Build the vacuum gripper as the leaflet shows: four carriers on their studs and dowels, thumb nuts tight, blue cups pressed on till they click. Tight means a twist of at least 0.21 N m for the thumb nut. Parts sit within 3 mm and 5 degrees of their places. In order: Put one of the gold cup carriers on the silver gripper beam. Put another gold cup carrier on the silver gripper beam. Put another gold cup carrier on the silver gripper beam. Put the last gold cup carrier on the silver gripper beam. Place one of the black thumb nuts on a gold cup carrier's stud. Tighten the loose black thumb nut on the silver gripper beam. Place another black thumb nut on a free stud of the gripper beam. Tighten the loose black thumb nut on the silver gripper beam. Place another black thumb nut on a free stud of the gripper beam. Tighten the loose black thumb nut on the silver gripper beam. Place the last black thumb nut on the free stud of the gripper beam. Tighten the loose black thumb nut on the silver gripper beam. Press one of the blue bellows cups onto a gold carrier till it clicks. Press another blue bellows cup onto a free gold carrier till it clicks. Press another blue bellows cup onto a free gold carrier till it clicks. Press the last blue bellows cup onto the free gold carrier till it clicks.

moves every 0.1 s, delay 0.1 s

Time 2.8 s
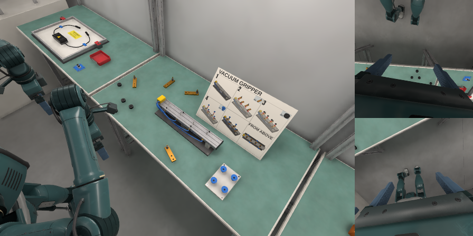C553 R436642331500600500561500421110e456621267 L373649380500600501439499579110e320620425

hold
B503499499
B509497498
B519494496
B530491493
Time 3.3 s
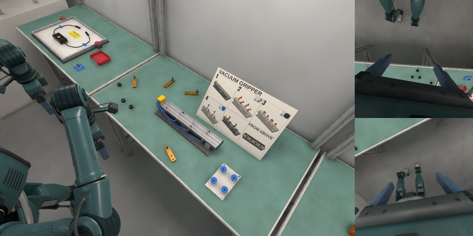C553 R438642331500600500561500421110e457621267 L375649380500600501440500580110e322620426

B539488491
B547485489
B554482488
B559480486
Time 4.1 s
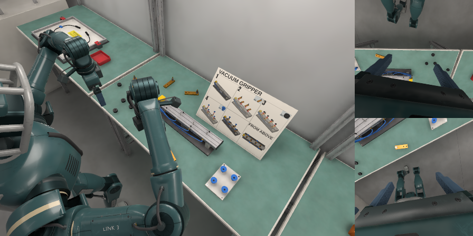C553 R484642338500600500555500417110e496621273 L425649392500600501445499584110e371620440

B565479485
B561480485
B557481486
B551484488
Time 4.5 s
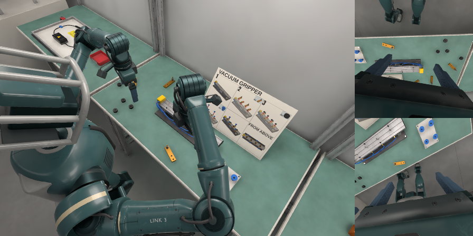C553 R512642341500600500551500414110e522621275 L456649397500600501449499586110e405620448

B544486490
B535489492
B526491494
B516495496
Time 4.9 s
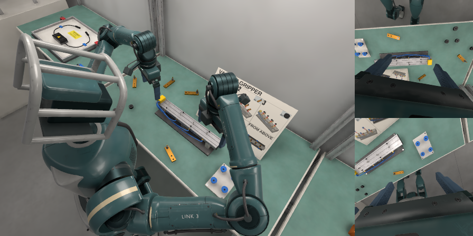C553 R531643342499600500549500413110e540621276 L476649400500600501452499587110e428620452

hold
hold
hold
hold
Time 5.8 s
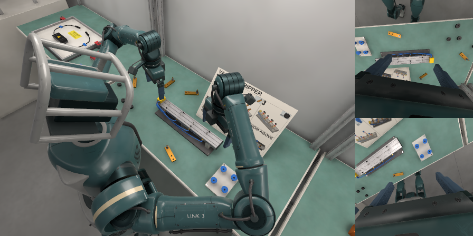C553 R533642342500600500549500413110e543621276 L479649400500600501452499588110e433620453

L502515524500474500460e475501506
L502521537500461500460e470510509
L502526544500453500460e469517510
L503529547500449500460
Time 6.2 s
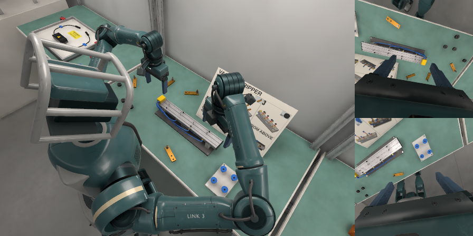C553 R533642342500600500549500413110e544621276 L479655411500600501421499561084e425621455

L503529547500449499468
L503529548500449500500
L503529548500448500500
L503528547500449500500
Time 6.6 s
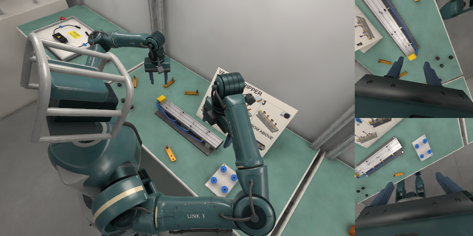C553 R533642342500600500549500413110e544621276 L480667430500600500400500492049e414629458

L503529548500449500500e485511501
L503528547500449500500e490507500
L503528547501448500500
L504528548501449500500
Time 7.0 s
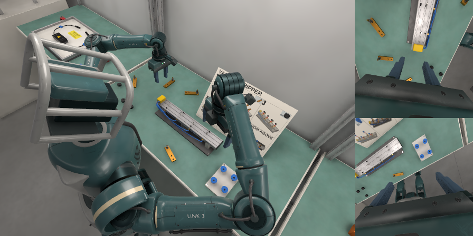C553 R533642342500600500549500413110e544621276 L481680450499600499432499426048e408634458

L503528548500449500500
L503528547500449499500
L503529547501448499500
L504529547501449500500
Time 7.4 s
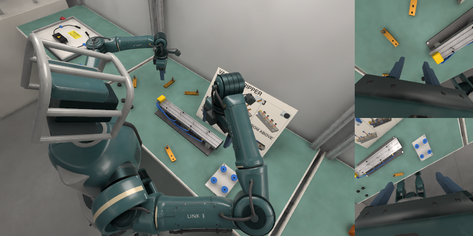C553 R533642342500600500549500413110e543622276 L482692470500600500500500400048e407638459

L504530547500450500500
L505531543500453499500
L504533537500459499500
L503531522501476500500
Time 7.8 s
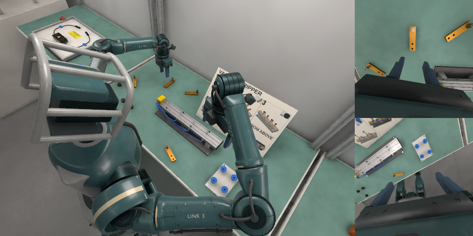C553 R533642342500600500549500413110e543622276 L483705488500600500564500424048e413642459

L502527508501491500500
L502517501
hold
hold
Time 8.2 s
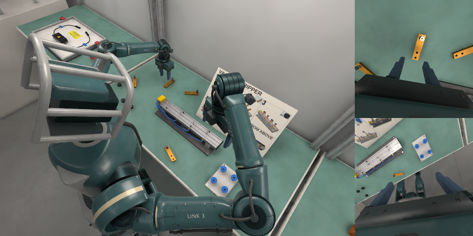C553 R533642342500600500549500413110e543622276 L483714492500600500575500434048e417645459

hold
hold
L504509500500501500500
L508518501499502500500
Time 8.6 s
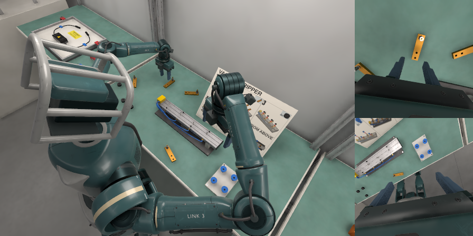C553 R533642342500600500549500413110e543622276 L484714492500600500575500434048e417645459

L509523501499502500500
L508522502
L504520501500501499500
L502518500e505504499
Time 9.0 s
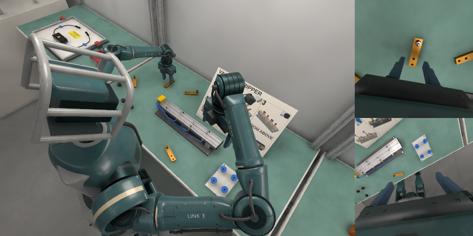C553 R533642342500600500549500413110e543622276 L487723493500600499573500432048e422648459

L501517500
L501515500
L500510500
hold
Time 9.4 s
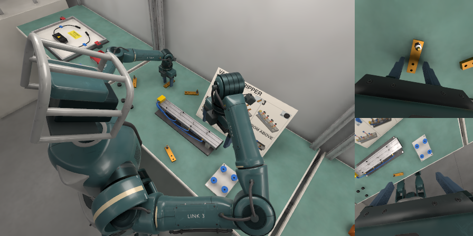C553 R533642342500600500549500413110e544621276 L487730493500600499573499431048e424651458

hold
L500500500501500500460
L500500500501500500460
L500500500500500500460
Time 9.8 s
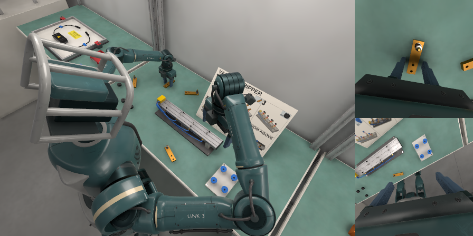C553 R533642342500600500549500413110e544621276 L487730493501600500573500431039e424651458

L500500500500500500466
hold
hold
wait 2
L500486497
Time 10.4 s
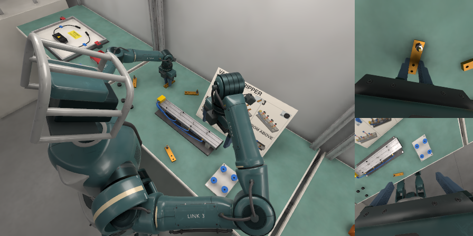C553 R533642342500600500549500413110e544621276 L487730493500600500573500431023e424651458

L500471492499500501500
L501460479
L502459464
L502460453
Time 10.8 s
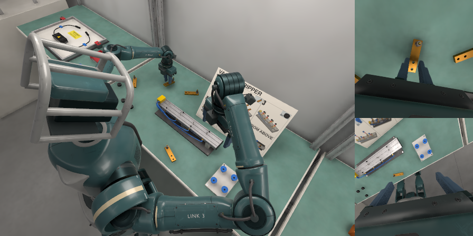C553 R533642342500600500549500413110e544621276 L487720489500600500573500431024e421647459

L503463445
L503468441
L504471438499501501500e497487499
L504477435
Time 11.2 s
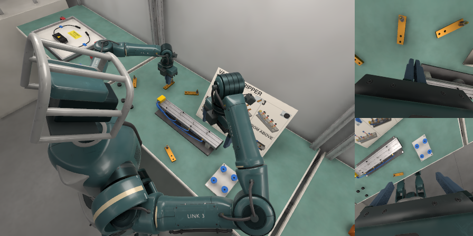C553 R533642342500600500549500413110e544621276 L489705467500600500573500431000e414642459

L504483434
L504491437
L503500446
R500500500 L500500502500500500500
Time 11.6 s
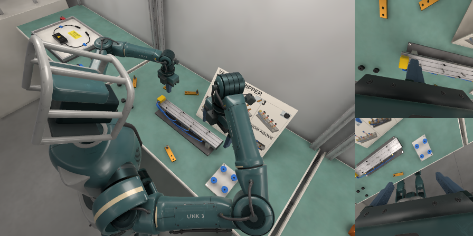C553 R533642342500600500549500413110e543622276 L490697441500600500572500431000e417638459

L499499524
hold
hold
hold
